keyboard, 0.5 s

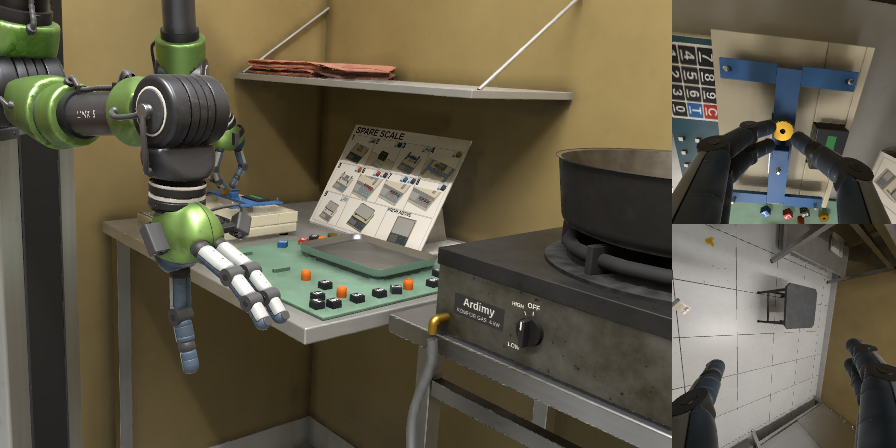R -99 275 691, 45 81 -38, 62 -59 -53, 126, tips 0 -75 146, 12 74 147, -12 74 147. L -266 309 1836, -1 100 -1, 76 1 65, 16, tips 0 16 144, 12 -17 146, -12 -16 146. Base. Camera 423, 1 21 98, 100 -5 0

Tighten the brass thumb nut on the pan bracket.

L> a1 f6 s2 e37 x11 thumb 0 -5 -3 index 0 4 -2 middle 0 4 -2
